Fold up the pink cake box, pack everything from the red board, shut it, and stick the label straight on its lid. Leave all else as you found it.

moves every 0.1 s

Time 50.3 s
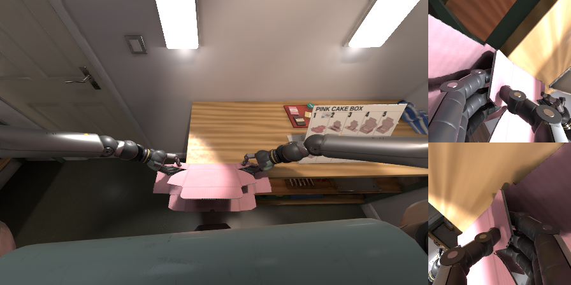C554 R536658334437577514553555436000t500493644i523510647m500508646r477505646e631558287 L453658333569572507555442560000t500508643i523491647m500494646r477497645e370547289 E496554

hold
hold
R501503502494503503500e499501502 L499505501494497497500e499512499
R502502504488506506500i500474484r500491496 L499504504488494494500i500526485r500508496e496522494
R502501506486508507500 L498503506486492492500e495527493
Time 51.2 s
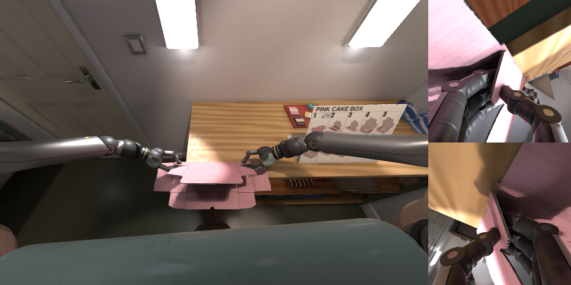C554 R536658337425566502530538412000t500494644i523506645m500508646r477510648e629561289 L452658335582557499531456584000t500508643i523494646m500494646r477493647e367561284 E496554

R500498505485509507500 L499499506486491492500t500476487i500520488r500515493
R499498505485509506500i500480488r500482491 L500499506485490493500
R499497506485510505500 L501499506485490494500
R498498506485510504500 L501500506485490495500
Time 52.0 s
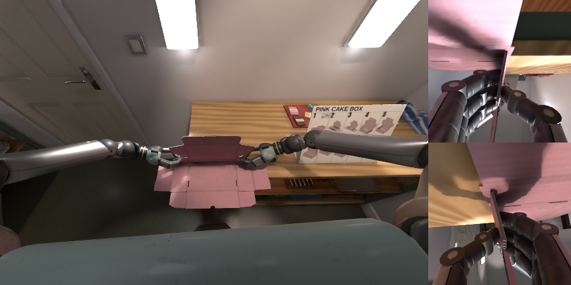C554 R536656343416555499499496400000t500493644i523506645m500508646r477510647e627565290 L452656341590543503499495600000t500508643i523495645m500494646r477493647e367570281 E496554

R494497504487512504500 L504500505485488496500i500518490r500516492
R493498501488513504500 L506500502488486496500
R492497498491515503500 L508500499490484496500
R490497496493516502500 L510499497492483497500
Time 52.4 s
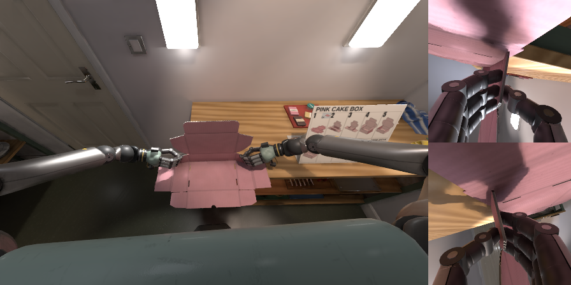C554 R536655344415552507480481404000t500493644i523506645m500507646r477509647e629567286 L452656342590540513481511597000t500508643i523496644m500494646r477492647e365573275 E496554

R489497495494516502500 L512499496493483498500
R489498495495517503500 L513499496494482497500t500475486i500516492r500517492
R489498494495518503500 L512498496494482497500
R489497494496517502500 L511498495495482497500
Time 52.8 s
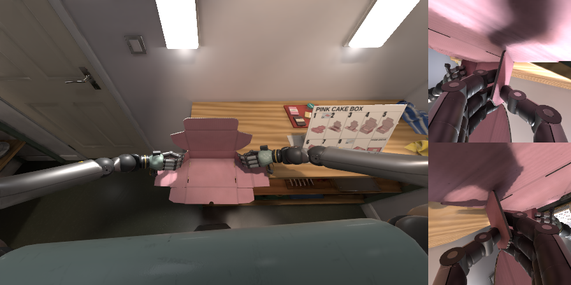C554 R533655342419552527454471416000t500493644i523506645m500508646r477509647e633569280 L455656341584541535454522586000t500508643i523494646m500494646r477494646e362575267 E496554

R489497495496517502500 L512498495496482498500i500518489e498505491
R488498495497518502500 L511498496497482498500
R488499494499518501500e500505498 L512498496498481498500
R488498494500518501500 L512499496499481498500
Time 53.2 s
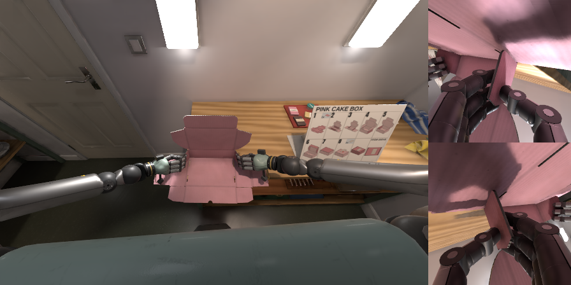C554 R530655341428553546434468433000t500493644i523507645m500508646r477509647e634570277 L459655340572542556432525569000t500508643i523494646m500494646r477494647e360577262 E496554

R488498495500518502500t500524487m500481489r500482491 L513499496500482498500
R488499495500518502500 L514500496500482499500
R488499496501518501500 L514500497500482499500
R487498497501518501500 L512500498500482499500
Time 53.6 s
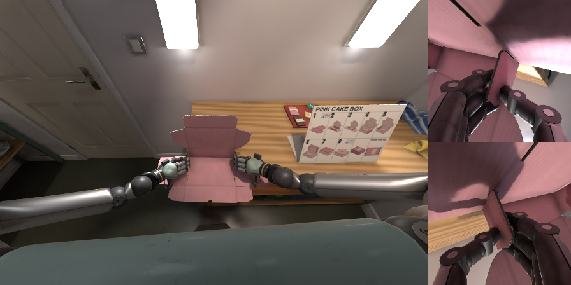C554 R526655341443552564418467454000t500493644i523507645m500508646r477509647e631576277 L462655340554541573416525548000t500508643i523493646m500493646r477494647e363585261 E496554

R487498497501518501500 L512500499500481499500
R487498498501518501500 L512500499501481499500
R488499499500518500500 L513500499501482499500t500477487i500520488m500519489r500516491e528537508
R488498499500518500500 L513500500500482499500
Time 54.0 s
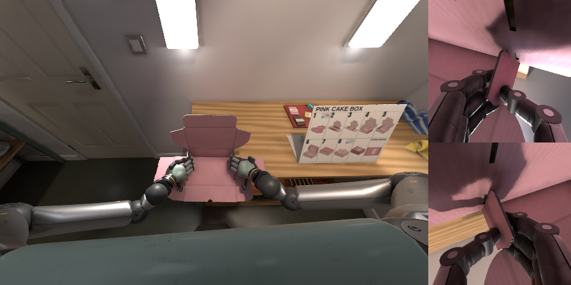C554 R523655341463552577408467478000t500493644i523507645m500508646r477509647e624590281 L466655340532541586406525523000t500508643i523493646m500493646r477494647e372598262 E496554

R487498500501518501500t500523488r500481490e462544510 L513500500500481499500
R487499500501518501500e454550504 L512500500501481499500
R488499499501517500500e452552493 L511500499501483499500e548542496
R492499497500511500500e466536490 L508500498500489499500e533528494
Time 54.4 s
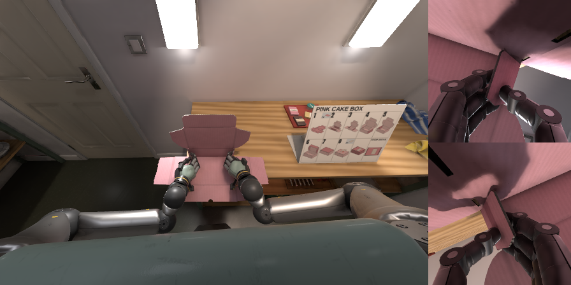C554 R519655341484551584406466502000t500493644i523507646m500508646r477509647e607610281 L469655341509541591403526498000t500508643i523493646m500493646r477494646e389616263 E496554

R495499497
hold
L503500499
R498498499501498500500t500518491i500485492m500485492r500485492 L502500499t500482492i500515492m500515492r500513493
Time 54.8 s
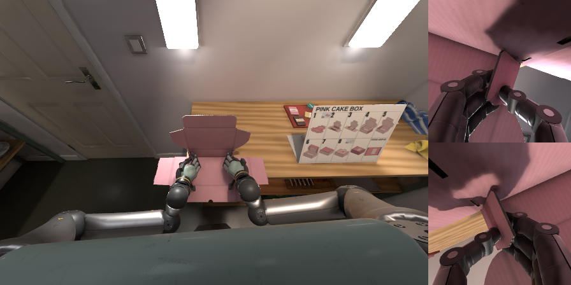C554 R519655342485551585406467504000t500493644i523507645m500508646r477509647e603613280 L469655341507541591403525496000t500508643i523493646m500493646r477494646e392618262 E496554

R500498498500493498500t500506498i500495498m500495498r500495498 L498500499500506501500t500494498i500505498m500505498r500504498
R503498496499487495500t500499500i500501500m500501500r500501500 L493499499499513503500t500501500i500499500m500499500r500499500
R505498495498484494500 L489499499498516504500
R506498495498484494500t500499500i500500499m500500499r500501500 L488499499498516504500t500501500m500500499
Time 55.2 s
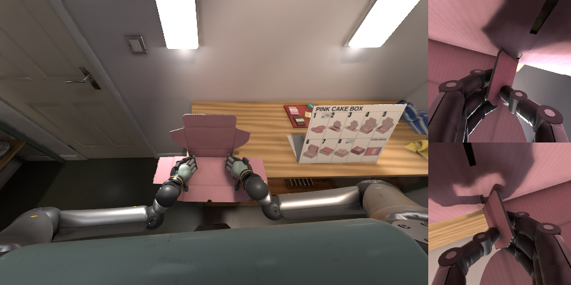C554 R521654341475554580404474487001t500491644i523509646m500510647r477510648e613604281 L466655340521543588403520513000t500509643i523491647m500491647r477492647e381609262 E496554

R507498496498484494500m500500499r500501500 L488499499499516504500t500501500i500500499m500500499r500500499
R509498498499484494500t500498500i500502499m500503500r500503500 L488500499499516504500t500503500i500498499m500498499r500497499
R510498499500484494500t500493500i500506500m500507500r500507500 L488500499500516504500t500509501i500493500m500491500r500491500
R510499500500484494500t500487500i500512500m500510500r500509499 L488499500500516504500t500515501i500489500m500488500r500487500
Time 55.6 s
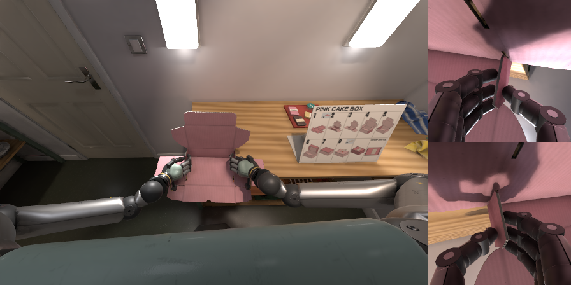C554 R525654340462558572408483466009t500487645i523513646m500514646r477515647e625589279 L461655340537546581407513535010t500514644i523487646m500487646r477487646e368594261 E496554

R510500501500484495500t500484500i500513501m500511500r500510499 L489499501500515504500t500516501i500487500m500487500r500487500
R511497500500485495500t500486500i500512500m500511500r500511499 L489497500500514503500t500513501i500489500m500489500r500489500
R513483492500490497500t500492500i500507500r500508500 L488484490500510502500t500507500
R515468482501495498500 L486472479501505502500t500503500
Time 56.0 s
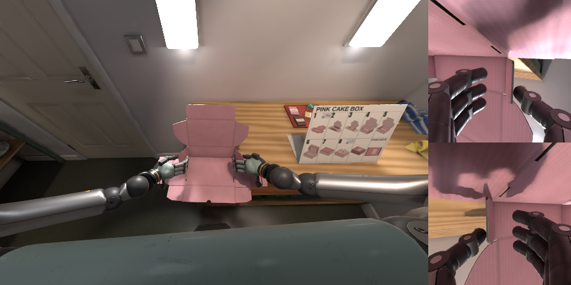C554 R530649338454560565414488450035t500473645i523526646m500525646r477526647e632577275 L456651337548548573414509551036t500528644i523475646m500474646r477475646e361582257 E496554

R515470473504494497500 L485473471504505504500
R515482470507490495500 L485482469507508507500
R515493473509488493500 L486491472509510509500
R514499477511487492500 L488498476511510510500
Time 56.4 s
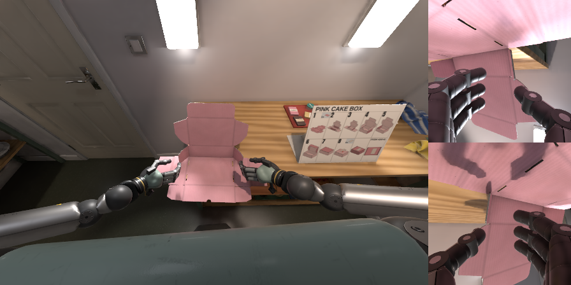C554 R536642327449557564422501437036t500472645i523526646m500526646r477526647e639567264 L450644326552545572421494561037t500528644i523474646m500473646r477474647e355572247 E496554

R513503479513488492500 L489500478512510510500
R513505479514489492500 L489501477512509511500
R512506478514489492500 L488502476512508511500
R511507477514490492500 L489504475512508511500
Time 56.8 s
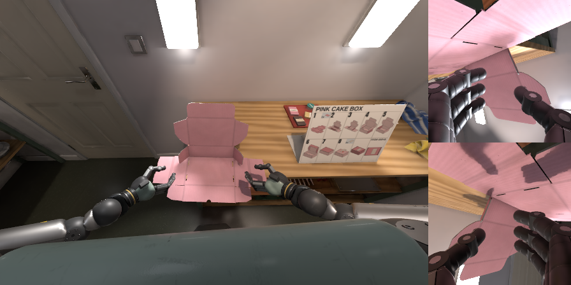C554 R541645318444550566436524427036t500472645i523527646m500526646r477526647e641564257 L445645315554541573432470567037t500528644i523474646m500473646r477474647e353567239 E496554

R511509476514491493500 L490507474512508511500
R510511474515491493500 L490509473512508511500
R509512472515491492500 L490511471513507511500
R507511471515492492500 L492512471513507511500
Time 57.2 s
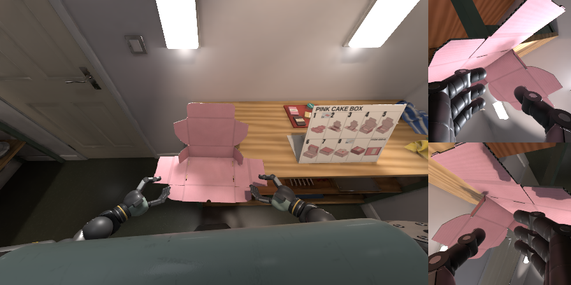C554 R545649308441543568448544427036t500472645i523527646m500526646r477526647e641565255 L441649305556538574445450567037t500528644i523474646m500473646r477474647e353566235 E496554

R506511472515492491500 L494514472513507511500
R505511475515492491500e496515502 L496515474513507510500
R504511477515492491500e496515504 L497515477513508510500e502511504
R504511480514492491500 L497514480512508511500
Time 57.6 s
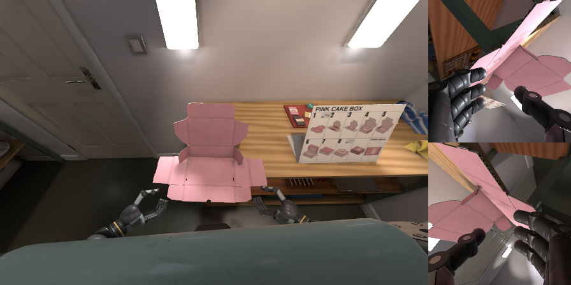C554 R548654296437535570466568435036t500472645i523527646m500526646r477526647e640571255 L439656293559532574465428560037t500528644i523474646m500473646r477474647e354570235 E496554

R502512482514492491500 L499513485512508511500
R501512485514492491500 L500513487512508510500
R500512487515492491500 L501512490513509509500
R498511489515492491500 L501512492513509509500
